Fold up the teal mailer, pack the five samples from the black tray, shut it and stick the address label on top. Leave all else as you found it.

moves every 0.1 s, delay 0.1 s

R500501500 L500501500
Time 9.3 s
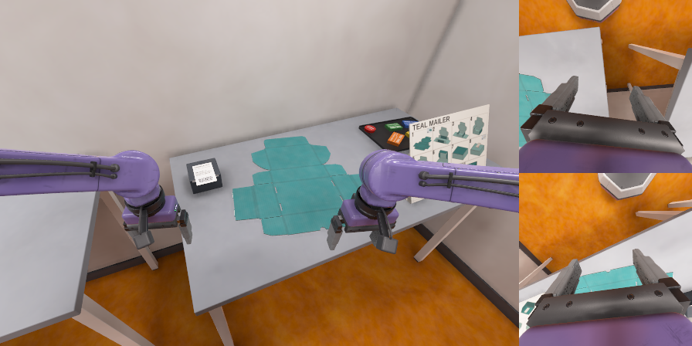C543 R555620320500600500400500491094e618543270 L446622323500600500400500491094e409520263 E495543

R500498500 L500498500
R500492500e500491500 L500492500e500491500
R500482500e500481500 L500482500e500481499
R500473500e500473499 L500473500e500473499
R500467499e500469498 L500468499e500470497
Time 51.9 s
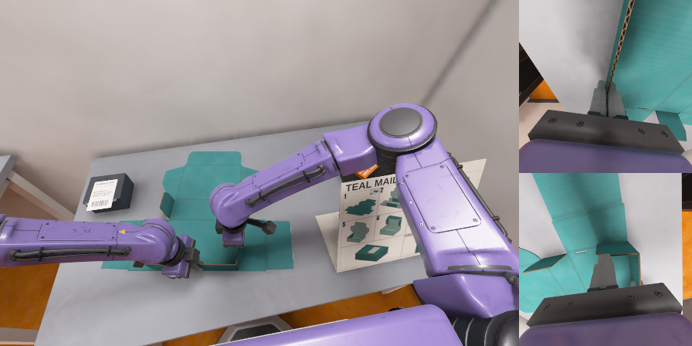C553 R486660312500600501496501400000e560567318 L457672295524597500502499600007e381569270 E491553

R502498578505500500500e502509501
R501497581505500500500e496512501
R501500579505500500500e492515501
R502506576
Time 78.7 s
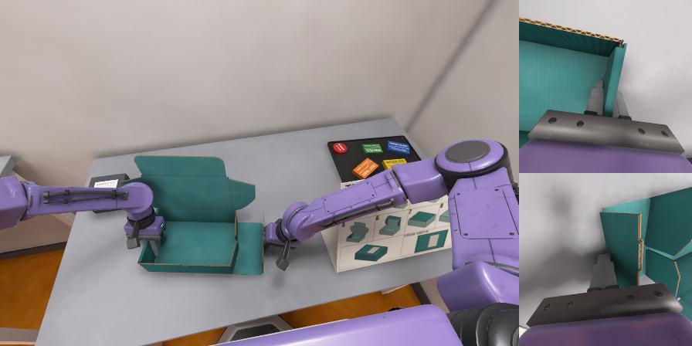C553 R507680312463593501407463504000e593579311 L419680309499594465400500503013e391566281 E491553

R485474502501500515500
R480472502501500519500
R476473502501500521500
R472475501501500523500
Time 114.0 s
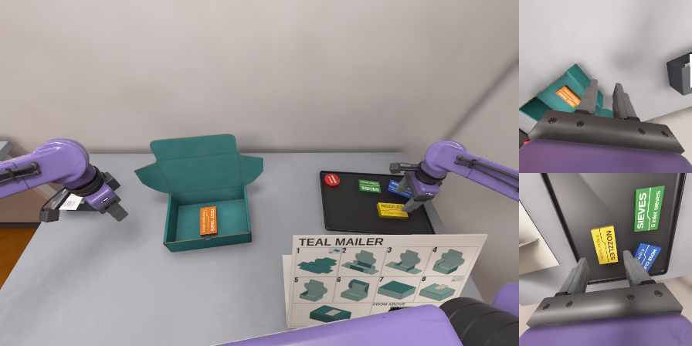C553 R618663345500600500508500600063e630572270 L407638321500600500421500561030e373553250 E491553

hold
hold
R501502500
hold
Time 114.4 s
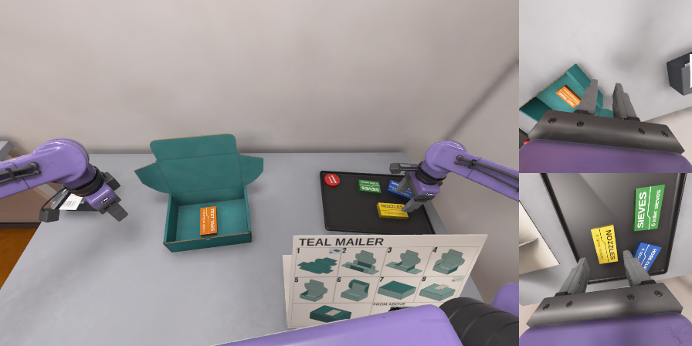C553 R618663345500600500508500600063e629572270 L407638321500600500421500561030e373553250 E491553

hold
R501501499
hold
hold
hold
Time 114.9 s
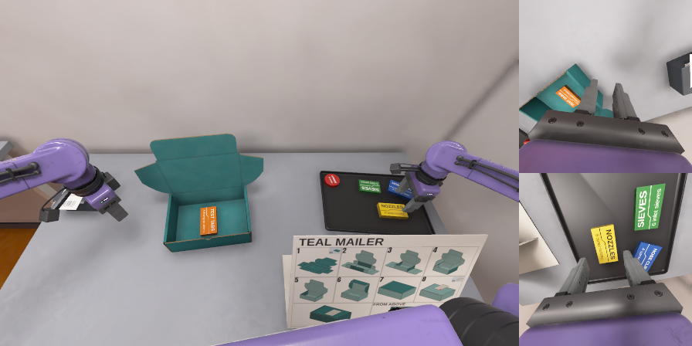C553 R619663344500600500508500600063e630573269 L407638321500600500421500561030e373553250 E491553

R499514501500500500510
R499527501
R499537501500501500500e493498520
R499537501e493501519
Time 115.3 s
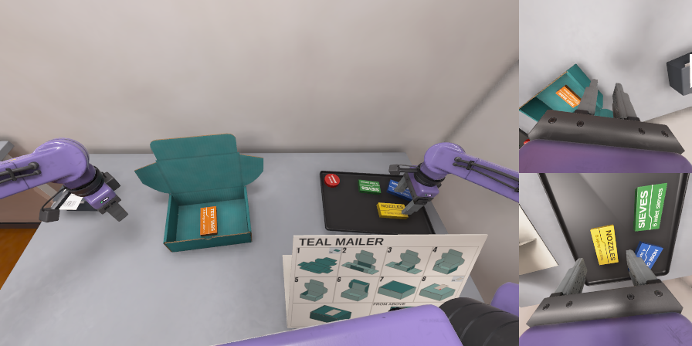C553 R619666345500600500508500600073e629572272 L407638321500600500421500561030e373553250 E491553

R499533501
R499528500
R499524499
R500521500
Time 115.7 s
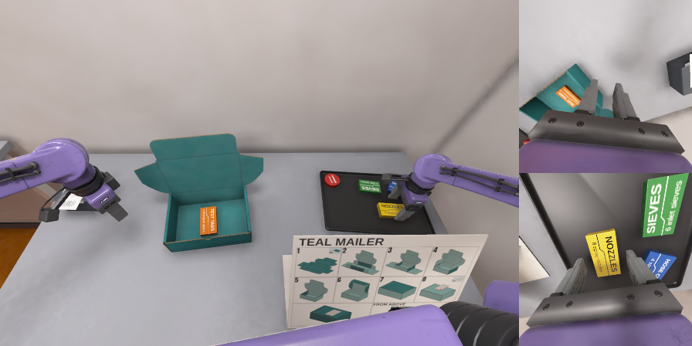C553 R618677345500600499509501600073e626572278 L407638321500600500421500561030e373553250 E491553

R500516500
hold
hold
hold
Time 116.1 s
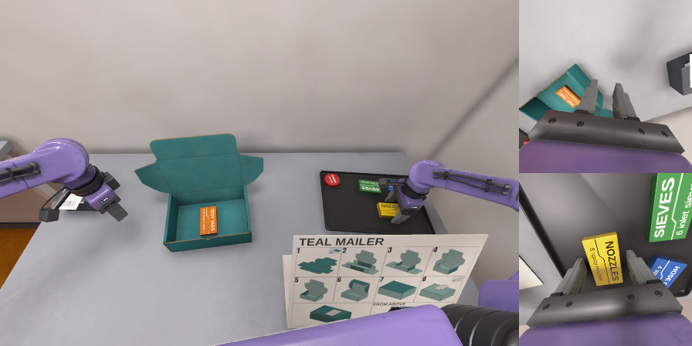C553 R618682345500600500509500600073e624573281 L407638321500600500421500561030e373553250 E491553

hold
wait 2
R499500500
hold
hold
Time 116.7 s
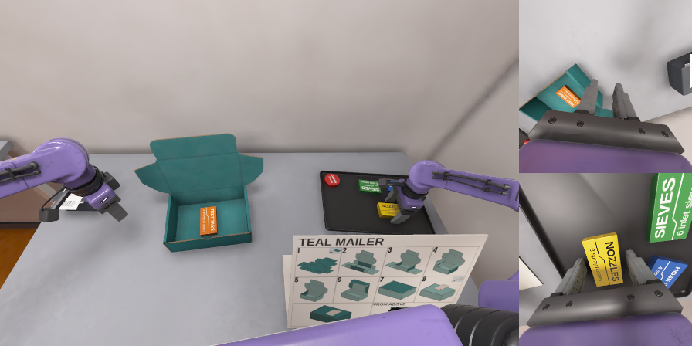C553 R618682345500600500509500600073e624573281 L407638321500600500421500561030e373553250 E491553

R500501500
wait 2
R500501500500500500460
R500501500500500500460
R500501500500500500460
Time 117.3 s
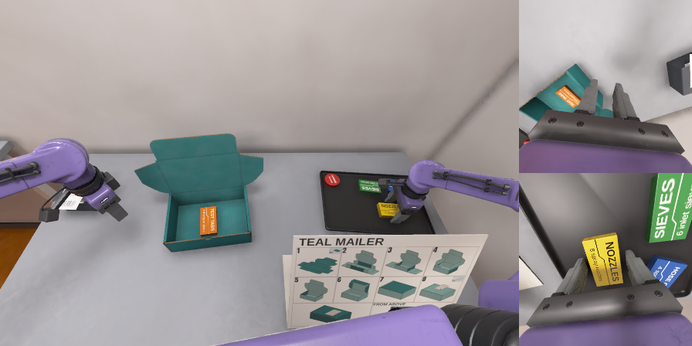C553 R618682345500600500509500600055e624573281 L407638321500600500421500561030e373553250 E491553

R500501500500500500490
R500492500500500500490
R500475500500500500490
R498455500500499500500
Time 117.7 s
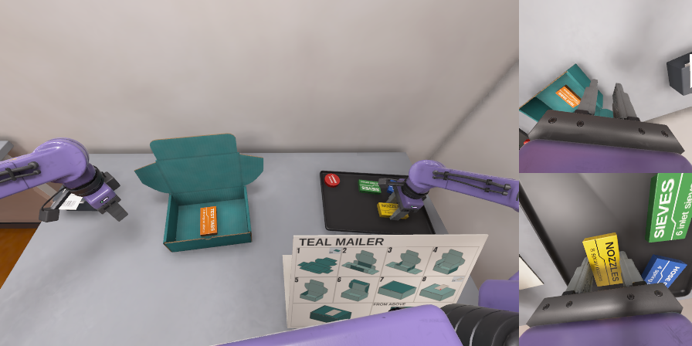C553 R618681345500600500509500600048e624573281 L407638321500600500421500561030e373553250 E491553

R495440499500498500500
R481441498500492500500
R461454498500483500500
R440472497499474500500
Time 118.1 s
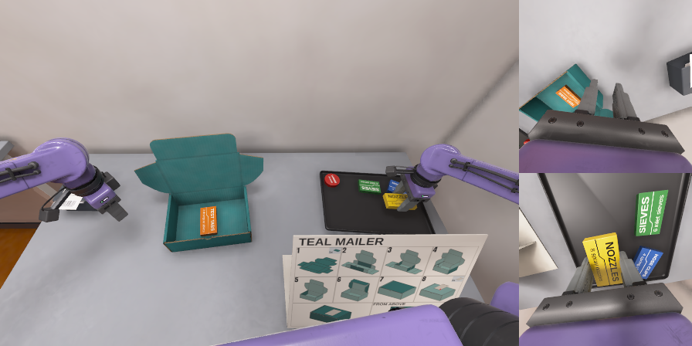C553 R615663345500600501505499600048e629572271 L407638321500600500421500561030e373553250 E491553

R424486497499467500500e493490519
R415493496499464500500
R412497495499462500500
R411497495500462501500
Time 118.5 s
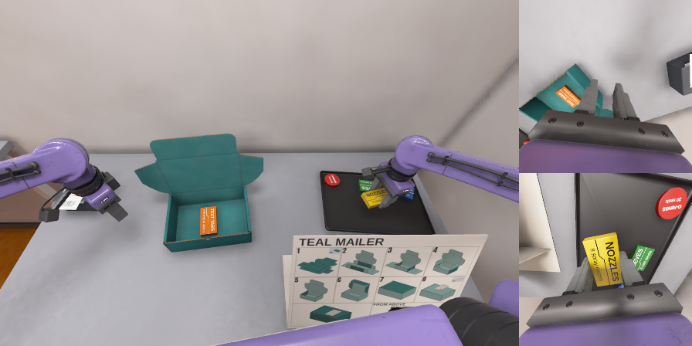C553 R592658344501600500470500595048e628569274 L407638321500600500421500561030e373553250 E491553

R411498495500462501500e469482547
R411498495500462501500e463483548
R410498495500462501500e457487549
R410498495500461501500e450489549
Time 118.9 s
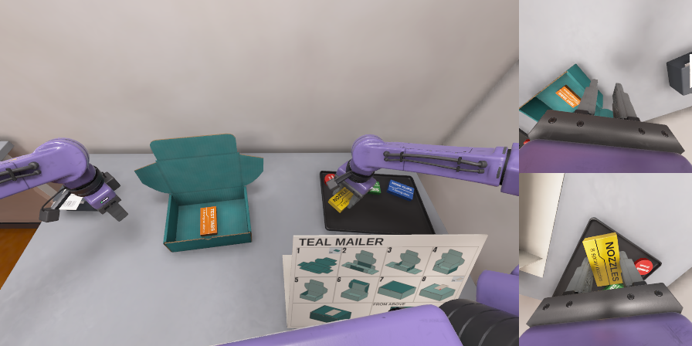C553 R564657342501600500434501575048e618563289 L407638321500600500421500561030e373553250 E491553

R410497495500461501500e446492546
R410498495500462501500e442496543
R410498495500463501500e438500539
R410499495500465501500e434504535
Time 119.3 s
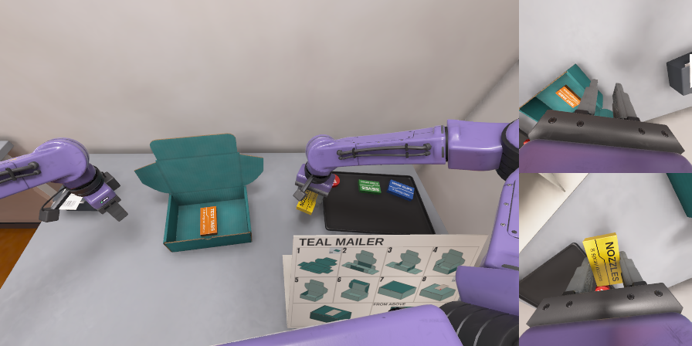C553 R536656341501600500409501541048e602560304 L407638321500600500421500561030e373553250 E491553

R410501495500468501500e432508530
R410503495500472501500e428511525
R410505495500476501500e427515519
R410506495500480501500e424518513
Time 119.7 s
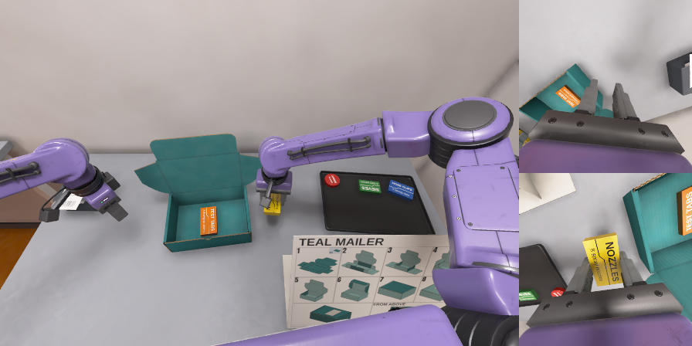C553 R508656340501600500400501507048e580562315 L407638321500600500421500561030e373553250 E491553

R410507495500483501500e423520506
R425506496500487502500
R451504497
R477502499
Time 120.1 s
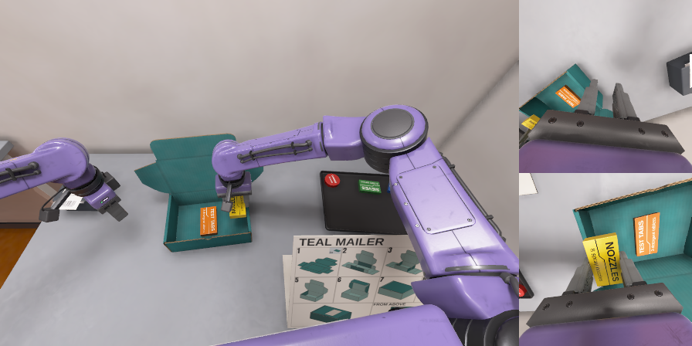C553 R482658338501600499401501488048e557568318 L407638321500600500421500561030e374553250 E491553

hold
R499501500
hold
R499504500
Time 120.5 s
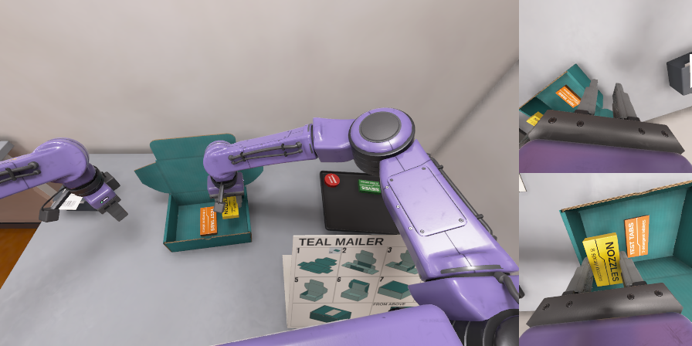C553 R478658338500600500401500487048e551569318 L406638321500600500421500561030e373553250 E491553

R500517500
R501532500500499500500
R502544499e493526499
R501548500e492530498
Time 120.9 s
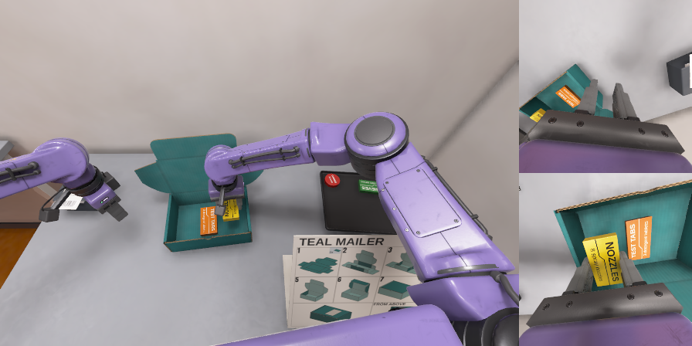C553 R478663338500600500401500487048e551571318 L407638321500600500421500561030e373553250 E491553

R501546499e493528497
R500540499e491525497
R500532500e493520497
R500525500e495515497
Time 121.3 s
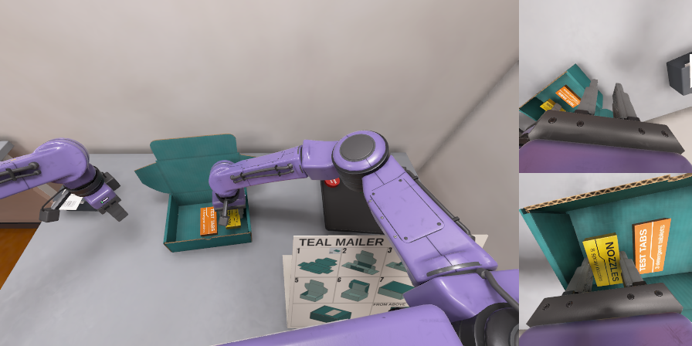C553 R478678338500600500401500486048e548580317 L407638321500600500421500561030e373553250 E491553

R501517500e497509498
Re499504499
R500504500
hold
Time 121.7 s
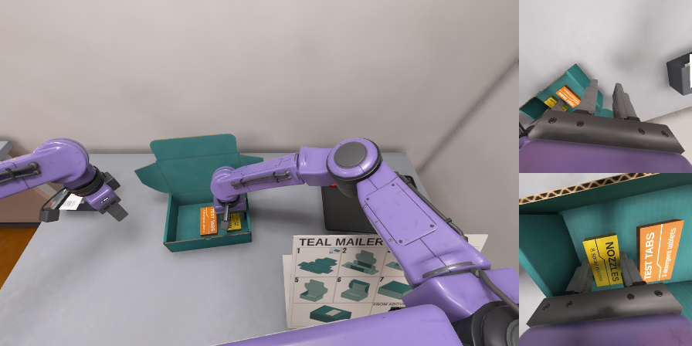C553 R478683338500600500401500486048e546584316 L407638321500600500421500561030e373553250 E491553

hold
R500502500500500500510
R500502500500500500509
hold
hold
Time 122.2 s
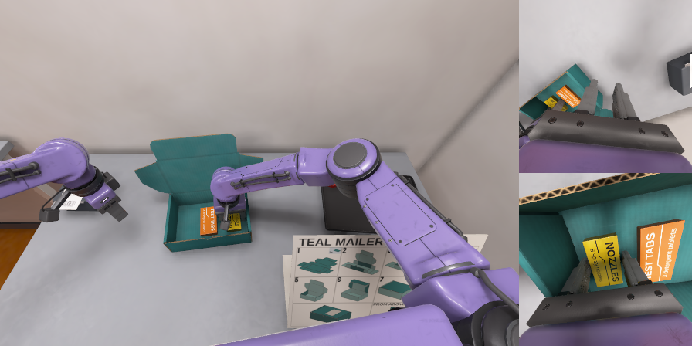C553 R478683338500600500401500486057e546584316 L407638321500600500421500561030e373553250 E491553

R500497500
R500483500
R500465500e508478505
R502446500e516465506
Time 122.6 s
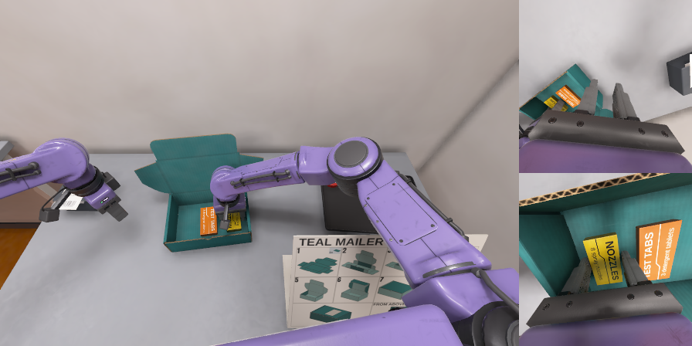C553 R478680338500600500401500486057e547584316 L407638321500600500421500561030e373553250 E491553

R506436500500499500500e520459505 Le500501500
R519439501500498500500e531459504
R536452503499496500500e543465502
R556470505499494499500e555477500
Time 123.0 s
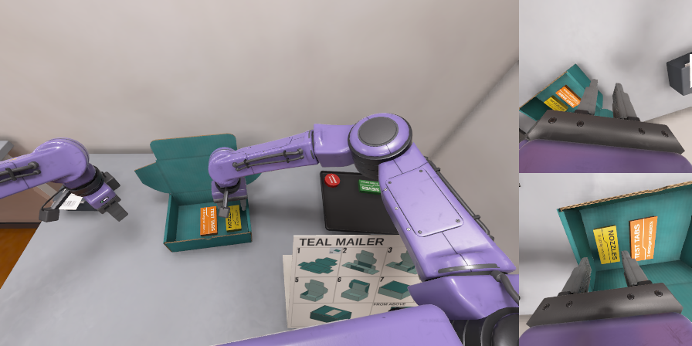C553 R481661338500600501401500485057e553572318 L407638321500600500421500561030e373553250 E491553

R571485507499491499500e565485496
R581495508499490499500e573491490
R585500509499489500500e573497485
R585503511500488500500e572499479
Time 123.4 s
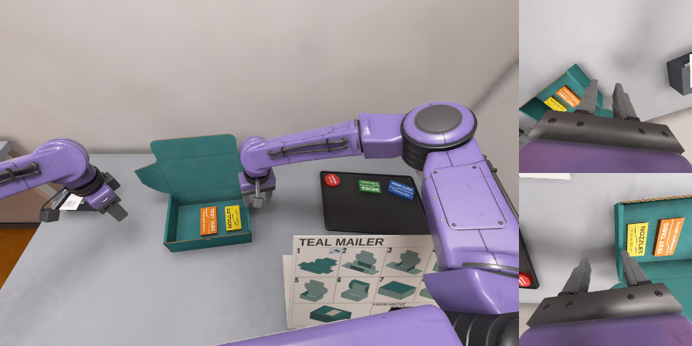C553 R503655340500600500403500476057e572565317 L407638321500600500421500561030e373554250 E491553

R585504512500487499500e567503475
R585505514500485499500e564505470
R585506516499485499500e558508468
R585507517499485499500e554509465
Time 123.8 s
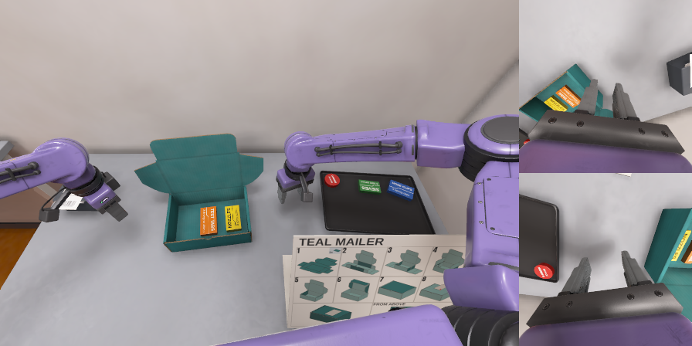C553 R529656345500600501408500462057e594566310 L407638321500600500421500561030e373553250 E491553

R585507517500485499500e548509464
R585508516500484499500e541510465
R584507516500484499500e536508465
R583507517500485499500e530509468
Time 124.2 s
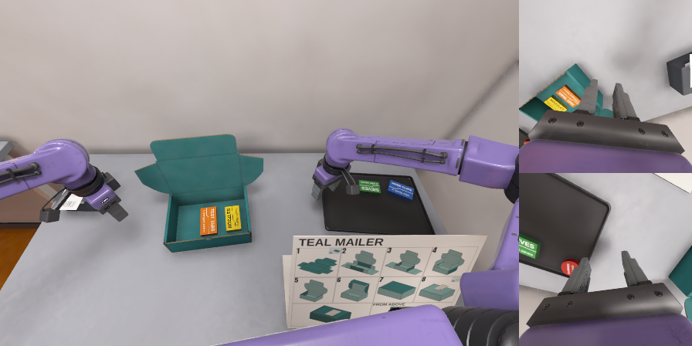C553 R556658350500600500416500446057e611569299 L407638321500600500421500561030e373554250 E491553

R583506517500485500500
R583506517500485500500
R584507517500485499500
R583507517500485499500
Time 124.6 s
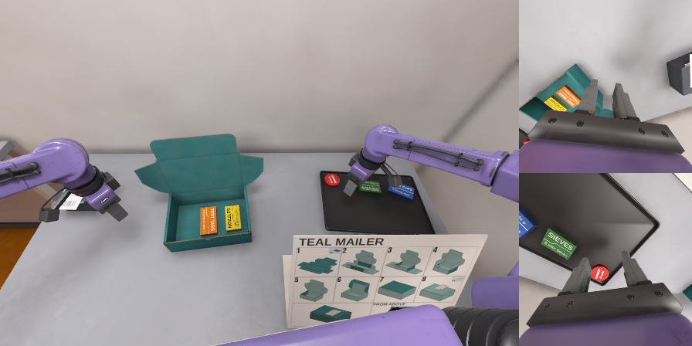C553 R583659356499600500426499433057e619571289 L407638321500600500421500561030e373554250 E491553

R583507517500484499500
R583506517500484500500
R583506517500484500500e499509501 Le500500500
R584506517501485499500e495511508
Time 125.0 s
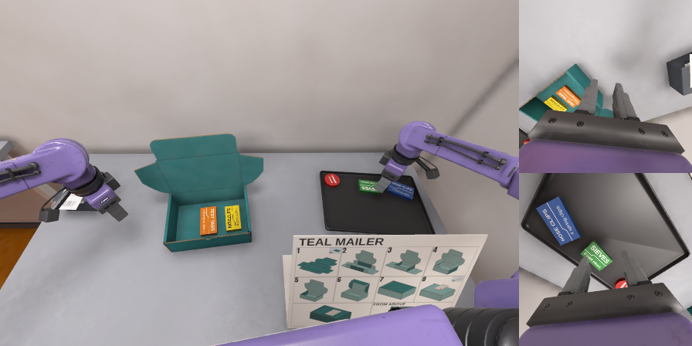C553 R609661361499600499438499421057e622573285 L407638321500600500421500561030e373554250 E491553

R579506517501486499500e490514513
R557504512501489499500e491511513
R531503507e493505510
R510501503e497500504
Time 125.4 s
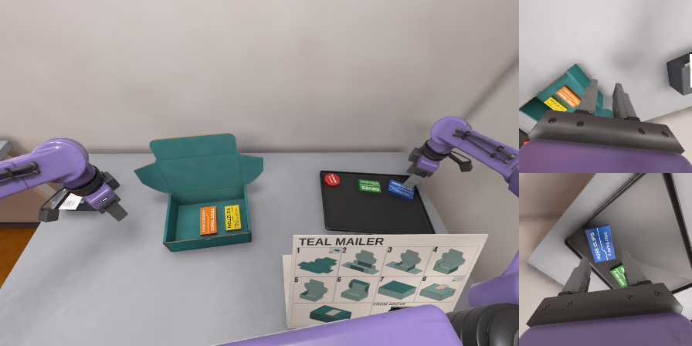C553 R633662365499600499451499413057e619576288 L406637321500600500421500561030e373553250 E491553

Re499498502
hold
hold
hold
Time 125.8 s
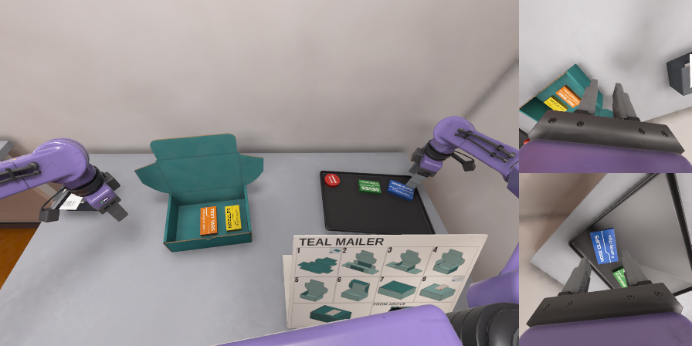C553 R634663366500600500452500412057e619577290 L407638321500600500421500561030e373554250 E491553

R500515501500500500520
R499527500
R499537500
R499537500
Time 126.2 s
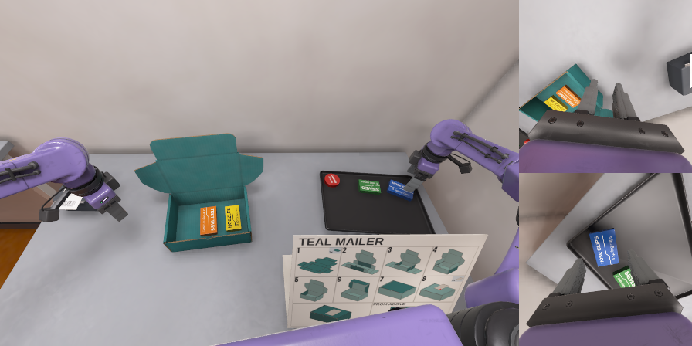C553 R634667366500600500452500412077e618578291 L407638321500600500421500561030e373554250 E491553

R499533500
R500529500
R500525500
R500522500
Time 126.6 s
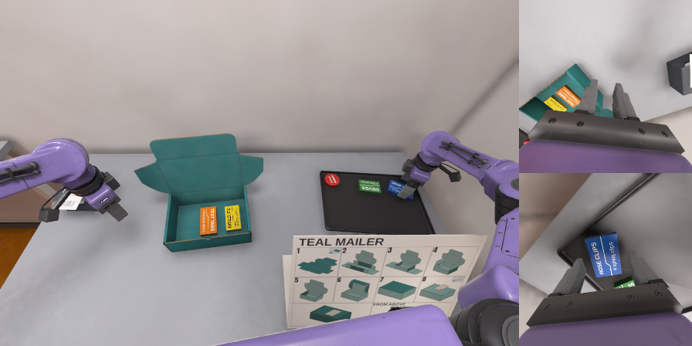C553 R634678366500600500452500412077e614583294 L407638321500600500421500561030e373554250 E491553

R500516500
hold
hold
hold
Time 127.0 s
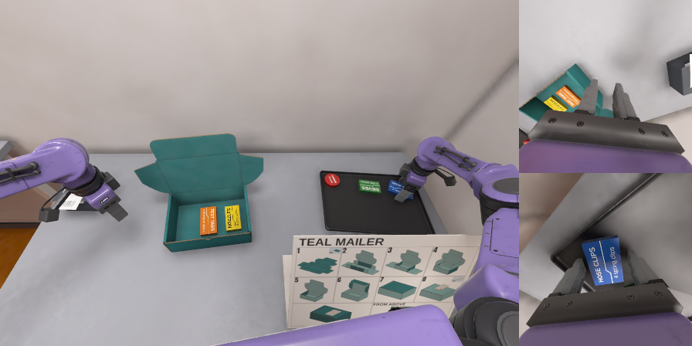C553 R634682366500600500452500412077e611587296 L407638321500600500421500561030e373554250 E491553

hold
R499501500500500500460
R500501500500500500460
R500501500500500500460
R500501500500500500490
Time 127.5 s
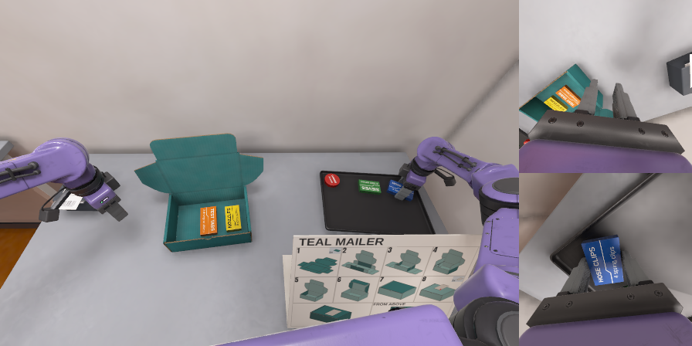C553 R634682366500600500452500412054e611587296 L407638321500600500421500561030e373554250 E491553

R500492500500500500490
R500476500500500500490e513486490
R499456500
R496440499500501500500
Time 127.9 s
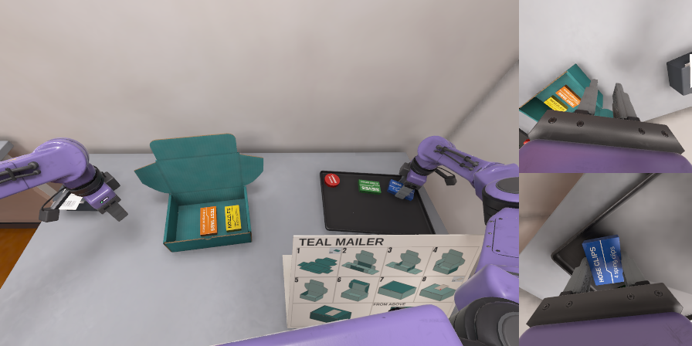C553 R633680366500600500452500412053e612585295 L407638321500600500421500561030e373554250 E491553

R483440496500503500500
R464453491499507500500
R443471487499511500500
R428486484499513500500e511489486
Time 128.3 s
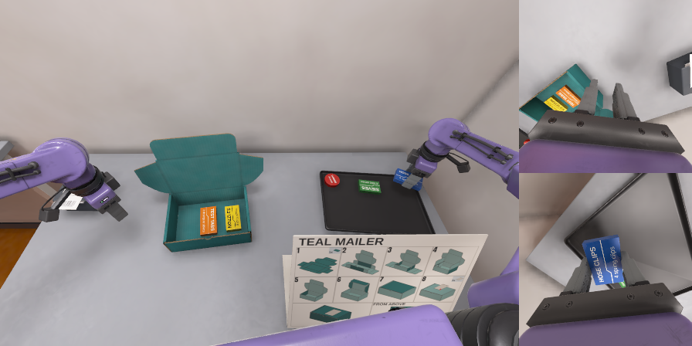C553 R629662366500600501449501414053e620576288 L407638321500600500421500561030e373554250 E491553

R419494483499515500500e506494491
R415497482500516501500
R414498482500516501500
R414498481500516501500
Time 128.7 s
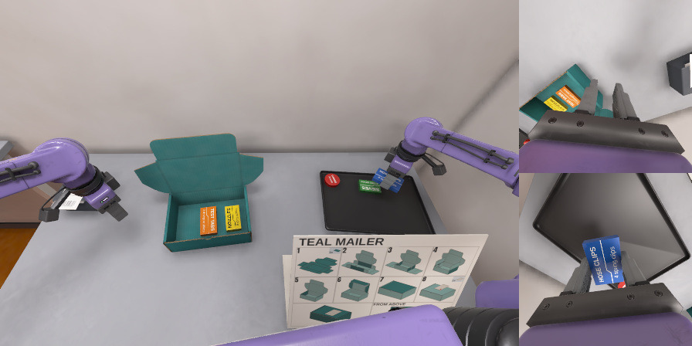C553 R606658360501600500437501423053e623573284 L407638321500600500421500561030e373554250 E491553

R414499481499516501500
R413498481499516501500e483492523
R414499481499516501500e478495528
R414498481500515501500
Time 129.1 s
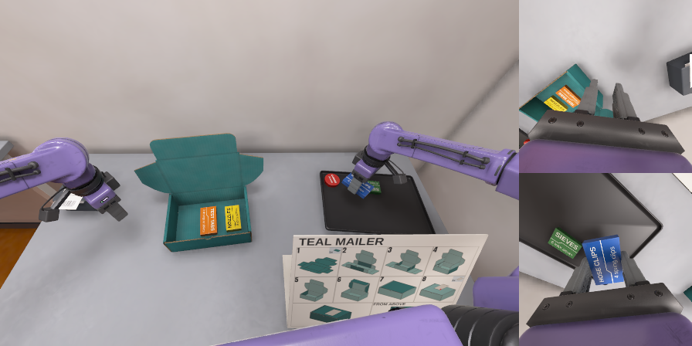C553 R579657355501600500424501435053e619570289 L407638321500600500421500561030e373554250 E491553

R414498481500515501500
R414498481500515500500
R415498482500516500500e454490537
R415499482500516500500e451494535
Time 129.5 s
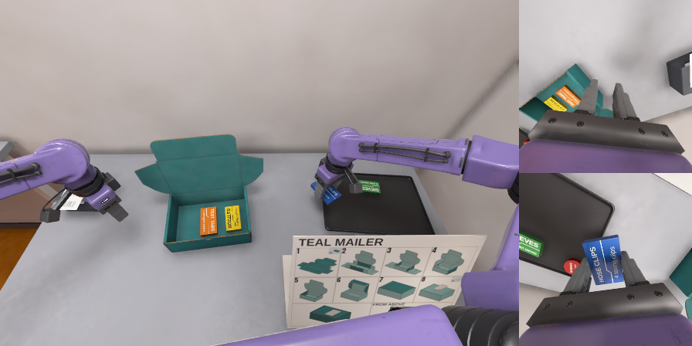C553 R551657349500600500414500449053e609568300 L407638321500600500421500561030e373554250 E491553

R415499482500515501500
R415499483500514501500
R415500484500513501500e435496527
R415501486500511501500e429499523
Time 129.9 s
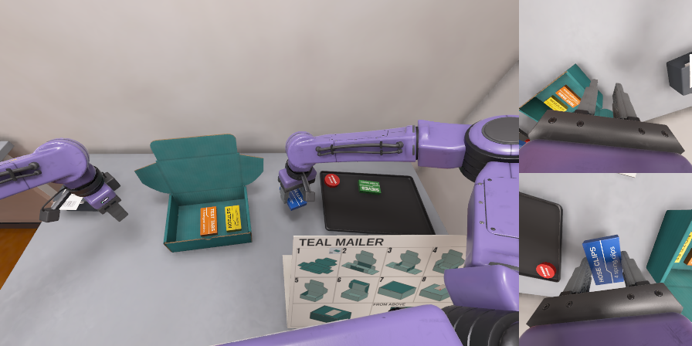C553 R524656344501600500407501464053e592565311 L407638321500600500421500561030e373554250 E491553

R414503487500510501500e429503517
R413504489500508501500e425507512
R413504489500508501500e423511506
R413505490500507501500e423513499
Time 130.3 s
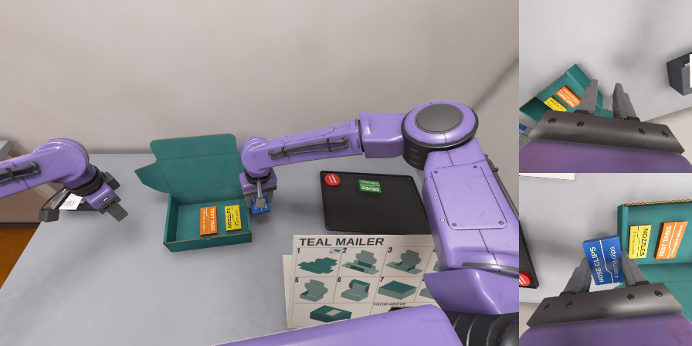C553 R497656339501600500403501476053e569565317 L407638321500600500421500561030e373554250 E491553

R413505491501506501500e423517492
R414505491501506501500e421520485
R428504492501505501500
R453502494
